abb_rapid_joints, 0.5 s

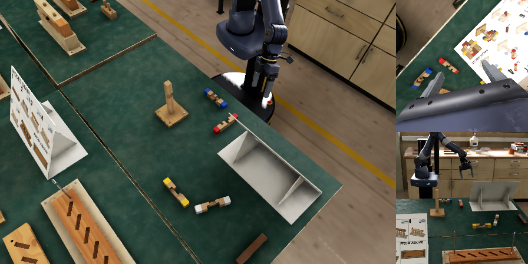R joints -64 37 78 -15 45 88, 349 493 1015, 33 24 -91, 22 92 32, 93. Torso joints 519. Base. Camera 1005 1039 1902, -30 -47 -83, -84 54 0
MoveAbsJ [-63.8,36.6,77.5,-15.3,45.2,88.3], vmax, fine, tool0;
g_MoveTo 92.8;
Set_torso [519.2];
Set_base [0.0,0.0,0.0];

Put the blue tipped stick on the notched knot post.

MoveAbsJ [-52.9,31.4,87.3,2.9,40.7,82.2], vmax, fine, tool0;
g_MoveTo 83.1;
